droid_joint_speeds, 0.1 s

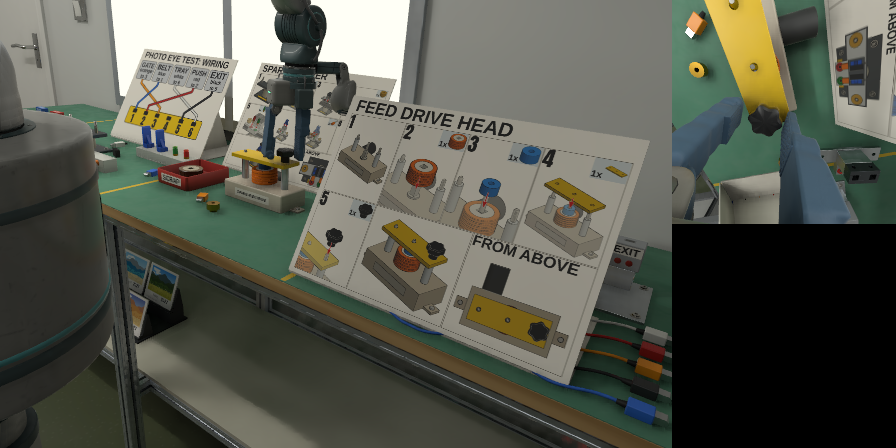R joints 0 50 93 0 37 121, 625 1 117, -1 0 -100, 86 -51 0, 50. Torso joints 306. Base. Camera -149 -643 364, 77 53 -37, 59 -81 6

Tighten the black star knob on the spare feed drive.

[-0.06, 0.02, -0.05, -0.02, 0.04, -1.29, 0.44, 0.000, 0.000, 0.000, 0.00]
